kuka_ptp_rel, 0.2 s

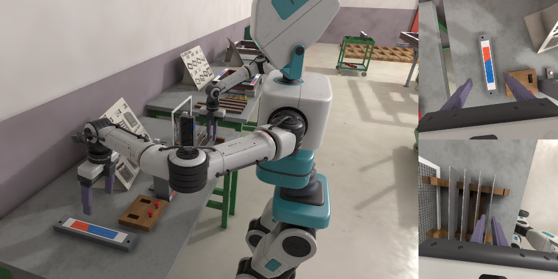R joints 100 61 -121 106 -91 67 -45, 426 -325 61, 0 0 -100, -100 1 0, 19. L joints 91 56 -90 76 86 -80 -159, 580 399 172, 20 0 -98, 0 -100 0, 95. Torso joints 352. Base. Camera 47 966 772, 26 -84 -47, -95 -30 2

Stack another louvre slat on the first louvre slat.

R: PTP_REL {A1 0.48, A2 -0.90, A3 -2.57, A4 -0.69, A5 0.33, A6 -2.21, A7 -0.12}
L: PTP_REL {A1 0.09, A2 0.10, A3 0.03, A4 0.30, A5 -0.06, A6 -0.10, A7 0.19}
